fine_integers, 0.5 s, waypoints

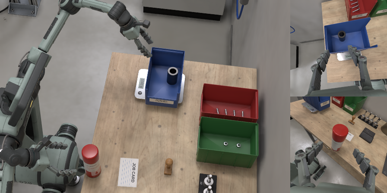R 360 -227 175, 65 38 -65, 50 -87 -1, 100. L 587 320 219, 53 3 -85, 6 -100 0, 64. Camera 711 -957 1747, -6 56 -83, 99 13 2
35958,-22706,17538,-25779,-6892,-11823,10002,58705,31951,21918,-30011,-930,-8634,6392

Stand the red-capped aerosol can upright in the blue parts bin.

36102,-22646,17394,-25816,-6891,-11798,10000,53993,33169,22915,-29840,-1284,-8933,6393
